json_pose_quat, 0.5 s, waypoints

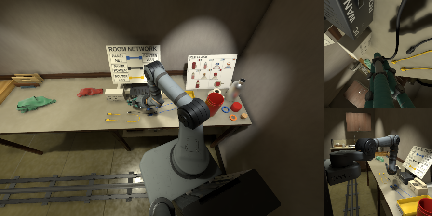R 645 156 84, 62 59 -51, -37 -36 -86, 14. Base. Camera 5 141 895, 50 -21 -84, -39 -92 0
{"arm": {"position": [0.645, 0.156, 0.084], "rotation": [0.454, -0.800, 0.340, -0.194], "gripper": 0.014}, "base": [0.000, 0.000, 0.000]}

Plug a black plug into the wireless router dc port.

{"arm": {"position": [0.644, 0.151, 0.083], "rotation": [0.408, -0.721, 0.487, -0.278], "gripper": 0.000}}
